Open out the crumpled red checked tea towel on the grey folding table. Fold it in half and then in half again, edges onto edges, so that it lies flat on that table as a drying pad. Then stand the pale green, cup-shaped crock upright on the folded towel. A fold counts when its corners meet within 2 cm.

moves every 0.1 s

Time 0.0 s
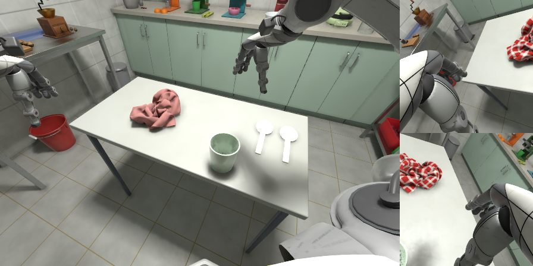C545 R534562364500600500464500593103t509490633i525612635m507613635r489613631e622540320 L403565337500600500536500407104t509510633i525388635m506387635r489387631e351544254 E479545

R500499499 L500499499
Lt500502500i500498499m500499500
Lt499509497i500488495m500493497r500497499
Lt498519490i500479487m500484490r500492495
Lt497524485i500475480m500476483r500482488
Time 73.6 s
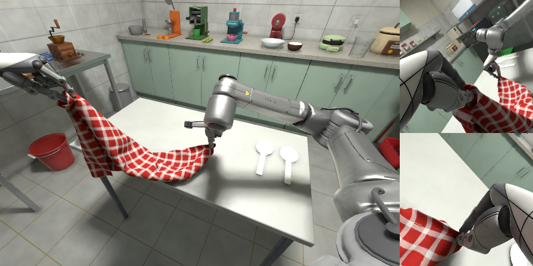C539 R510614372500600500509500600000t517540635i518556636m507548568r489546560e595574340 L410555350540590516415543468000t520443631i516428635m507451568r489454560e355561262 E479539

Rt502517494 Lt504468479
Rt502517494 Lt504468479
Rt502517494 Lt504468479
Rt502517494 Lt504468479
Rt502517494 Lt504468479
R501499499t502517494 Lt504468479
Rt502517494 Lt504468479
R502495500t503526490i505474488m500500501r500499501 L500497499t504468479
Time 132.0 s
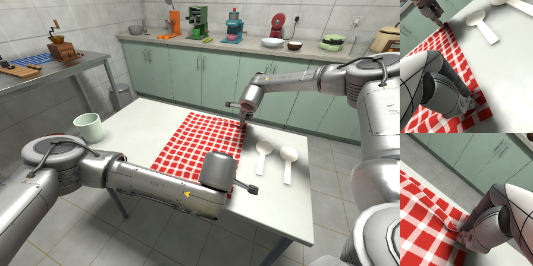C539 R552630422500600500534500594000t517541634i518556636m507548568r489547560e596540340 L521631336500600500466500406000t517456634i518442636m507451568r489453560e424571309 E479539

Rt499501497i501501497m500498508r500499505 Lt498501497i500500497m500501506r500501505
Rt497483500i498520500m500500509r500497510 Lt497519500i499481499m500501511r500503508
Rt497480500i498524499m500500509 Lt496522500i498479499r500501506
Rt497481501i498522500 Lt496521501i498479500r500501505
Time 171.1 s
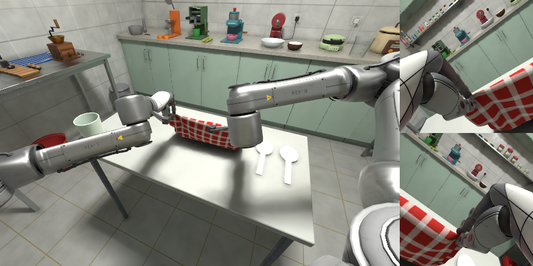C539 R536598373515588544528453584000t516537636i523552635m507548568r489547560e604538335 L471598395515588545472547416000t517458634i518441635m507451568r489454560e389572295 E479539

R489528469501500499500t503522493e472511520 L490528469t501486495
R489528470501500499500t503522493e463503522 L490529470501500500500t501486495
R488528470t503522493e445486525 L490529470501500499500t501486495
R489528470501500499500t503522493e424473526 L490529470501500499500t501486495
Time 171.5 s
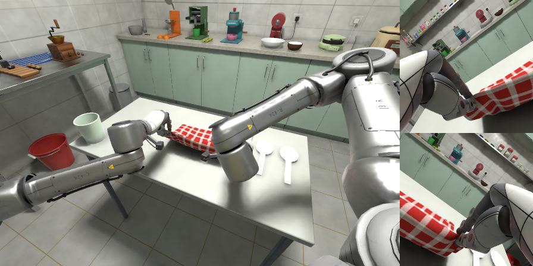C539 R531611361514588546528452583000t516537636i523552635m507548568r489547560e588538344 L466610383516587546472549417000t517458634i518441635m507451568r489454560e381585286 E479539

R490526471501501499500t503522493e413472523 L490528471t501486495
R492524473501501499500t503522493e411483516 L491527473501501500500t501486495
R493522475t503522493e419495509 L492523475t501486495
R493520477t503522493e430505503 L493521476t501486495
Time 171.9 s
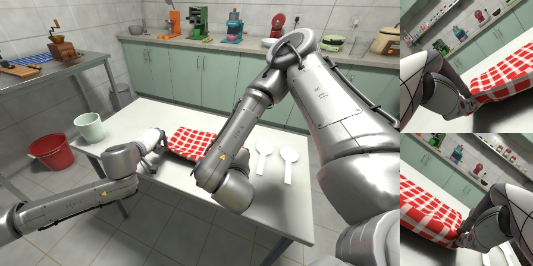C539 R528621351515586548528450582000t516537636i523552635m507548568r489547560e554532352 L463621372516586548472550418000t517458634i518441635m507451568r489454560e377595276 E479539

R493517479t503522493e441509499 L493518479t501486495
R494516481t503522493e450511497 L494516481t501486495
R495513485500501499500t503522493e462512497 L496512485t501486495
R497509488t503522493e474508498 L497509489t501486495
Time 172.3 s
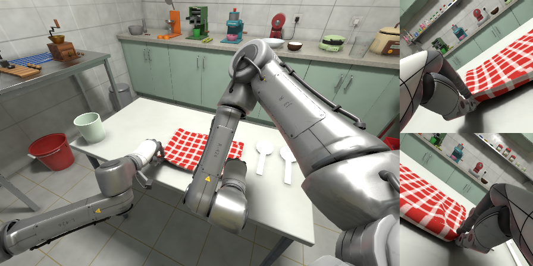C539 R526627344515586548528449582000t516537636i523552635m507548568r489547560e533537351 L461627365516586548472550418000t517458634i518441635m507451568r489454560e375601269 E479539

R498504493t503522493e487505498 L499504494t501486495
R500502497t503522493e495501499 L500502496t501486495
Rt503522493e500499500 Lt501486495
Rt503522493 Lt501486495
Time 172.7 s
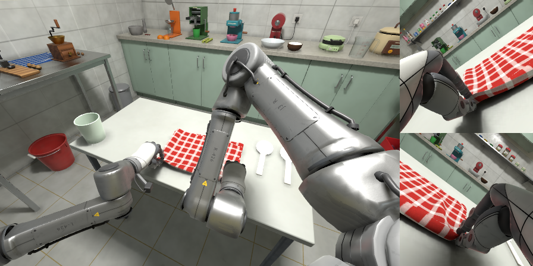C539 R525628343516586548528450582000t516537636i523552635m507548568r489547560e529538351 L460628364516587547472550418000t517458634i518441635m507451568r489454560e374602267 E479539

R500499499t503522493 Lt501486495
Rt503522493 Lt501486495
Rt503522493 L501499500t501486495
Rt503522493 Lt501486495
Rt503522493 Lt501486495
Rt503522493 L501499499t501486495
Rt503522493 Lt501486495
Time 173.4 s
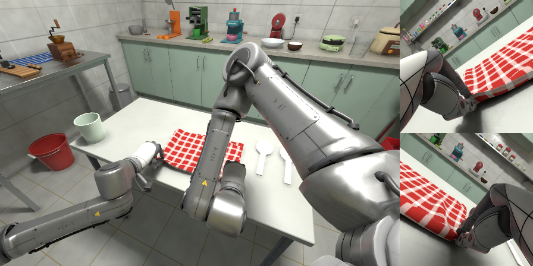C539 R525628343516586548528450582000t516537636i523552635m507548568r489547560e529538351 L461628364516587547472550418000t517458634i518441635m507451568r489454560e374602268 E479539

Rt503522493 Lt501486495
Rt503522493 Lt501486495i502514495
Rt502517495i498490496m500500502r500499501 Lt501491496i502509496m500501502r500500502
Rt500503497i496505500m500499506r500498505 Lt499503499i500496499m500502507r500501506
Rt499492498i495520501m500499509r500497510 Lt498513500i499486500m500501507r500504508
Rt499490498i496524501 Lt497516500i498484500m500501509r500503508
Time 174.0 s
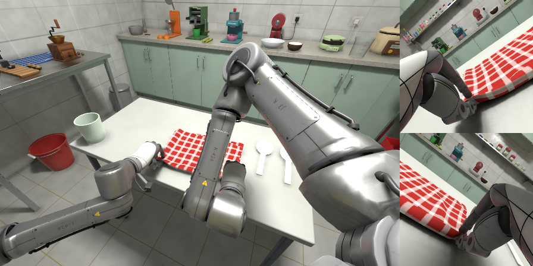C539 R525628343516586548528450582003t516534634i518561637m507547575r489544568e529538351 L461628364516587547472550418005t516465634i517434635m507453574r489456567e374602268 E479539

Rt498489500i496523499m500500506r500499506 Lt498514501r500501506
Rt499494500i498509499 Lt499506500
Li500499500m499500502
Ri501498500m500500501
hold
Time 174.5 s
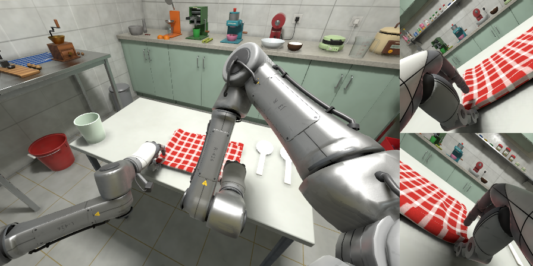C539 R525628343516586548528450582019t515526634i516576635m507547580r489543571e529538351 L461628364516587547472550418018t515474634i517425635m506453580r489456571e374602268 E479539

Ri500499500
R500496498t500501500 L500495499
R500492497e493488497 L500491497
R499486496499500500500e488478493 L499486496
R499482495e486471491 L498481495
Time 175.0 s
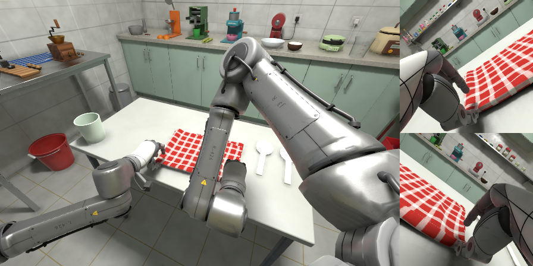C539 R525625342516587547528450582018t515527634i516576635m507547580r489543571e526534349 L461625363516587547472550418018t515474634i517425635m506453580r489456571e373600268 E479539

R501479499497499500500e493460488 L498477496497499501500
R505479505495498501500e510454489 L500477499494500502500
R510482513491497502500e540449491 L502477503491500503500
R514485521488496503500e571447490 L502478508488500504500
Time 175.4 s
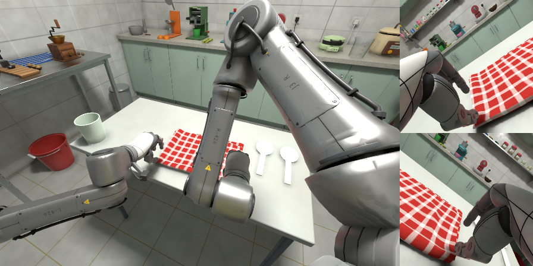C539 R527618344513590541526457586018t515527634i516576635m507547580r489543571e531516346 L460616363514590541471543415018t515474634i517425635m506453580r489456571e371589274 E479539

R518489527485494504500e597453485 L503480510487500505500
R520492532485493504500e611467478 L503482511487500505500
R521496537485492504500e616487471 L504485510487500505500
R522501541485491504500e608506467 L503489510488500504500
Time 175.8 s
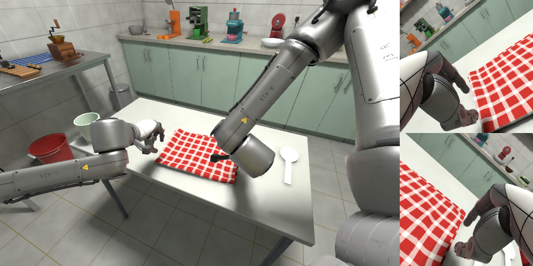C539 R534615356506597521519478596018t515527634i516576635m507547580r489543571e573502337 L461610367508597523469524408018t515474634i517425635m506453580r489456571e373570284 E479539

R522504543486491503500e589519470 L503491510490500503500
R522506542487492502500e567526476 L502493509492500503500
R518504535490494502500e544524484 L502495506494500502500
R513503525493496502500e527519490 L501496504495500502500
